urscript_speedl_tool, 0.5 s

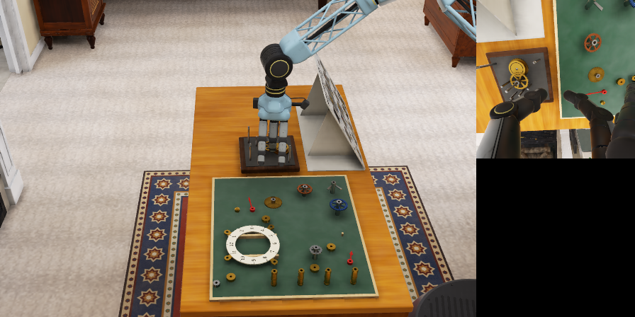R 100 1057 1471, 0 100 0, -10 0 -100, 30, tips 0 -28 176, 30 125 157, 0 25 178, -30 125 157. Camera 1205, -1 61 79, 100 1 0

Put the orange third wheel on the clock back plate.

speedl(in_tool([0.046, 0.053, 0.009, 0.00, 0.00, 0.62]), a=5)
rq_move(205)
set_thumb([0.000, 0.000, 0.000])
set_index([0.000, 0.000, 0.000])
set_middle([0.000, 0.000, 0.000])
set_ring([0.000, 0.000, 0.000])
